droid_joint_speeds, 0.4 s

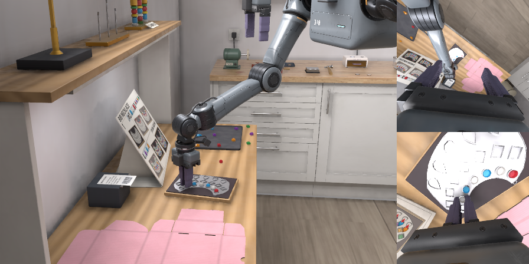R joints 25 -7 -13 49 1 -76 -13, 539 -113 37, 0 0 -100, -46 89 0, 12. L joints 135 3 -100 113 -63 37 -155, 315 -57 540, 0 0 -100, 0 100 0, 94. Torso joints 616. Base. Camera 917 1258 709, -28 -90 -32, -95 30 -1

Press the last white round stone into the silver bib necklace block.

[0.00, 0.00, 0.00, 0.00, 0.00, -0.01, 0.00, 0.71, 0.00, 0.00, 0.00, 0.00, 0.00, 0.00, 0.00, 0.00, 0.000, 0.000, 0.000, 0.000]
